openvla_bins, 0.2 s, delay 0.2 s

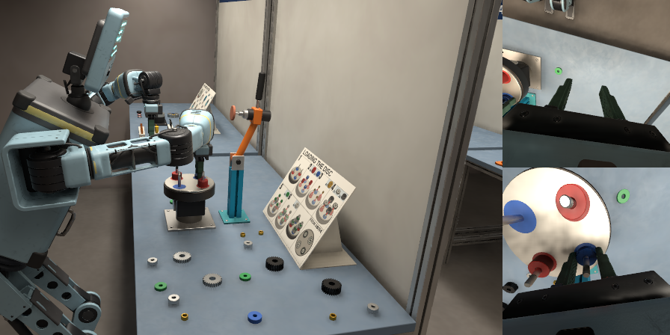R -192 26 1618, -6 95 32, -27 -33 91, 35. L -401 -140 1760, -6 94 32, -27 -33 91, 52. Base. Camera 719, 6 -95 -32

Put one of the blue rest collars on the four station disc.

128 128 128 128 128 128 122 128 128 128 128 128 128 120 128 128 128
